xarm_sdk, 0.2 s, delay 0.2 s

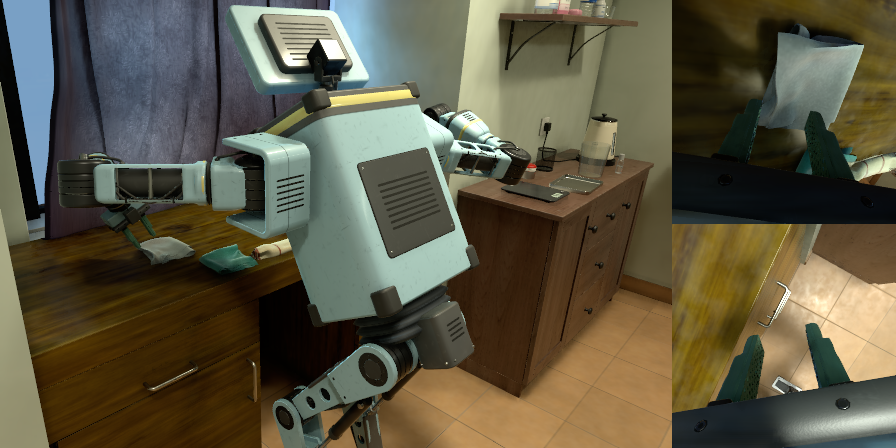R 242 -631 933, 17 -20 -96, -76 -65 0, 40. L 567 263 828, 1 -44 -90, 1 -90 44, 41. Base. Camera -730 878 1399, 64 -68 -36, -72 -69 4
right.set_servo_cartesian([242.2, -630.7, 933.2, 179.9, -15.2, -49.4])
right.set_gripper_position(308)
left.set_servo_cartesian([567.0, 263.1, 828.0, 153.7, -0.1, 0.5])
left.set_gripper_position(320)
base.move(0.0, 0.0, 0.0)

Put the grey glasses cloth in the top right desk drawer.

right.set_servo_cartesian([242.2, -631.6, 932.2, 180.0, -15.1, -49.4])
left.set_servo_cartesian([567.6, 211.3, 833.4, 170.1, 0.0, 0.5])
left.set_gripper_position(290)
